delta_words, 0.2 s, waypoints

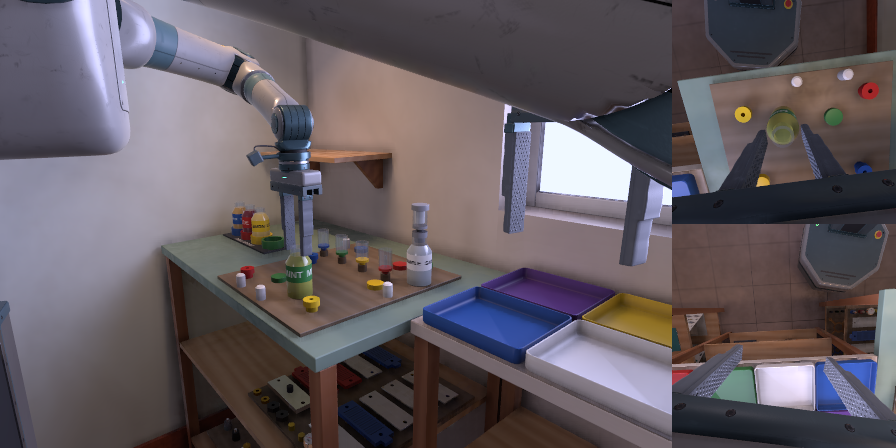R 243 122 441, 0 100 0, -43 0 90, 128. L -89 255 879, 0 100 0, -61 0 79, 53. Base. Camera 374, -1 23 97, 100 3 0

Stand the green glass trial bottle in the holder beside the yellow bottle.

R right 0 tipaway 0 L down 1 tipaway 0 B500500499
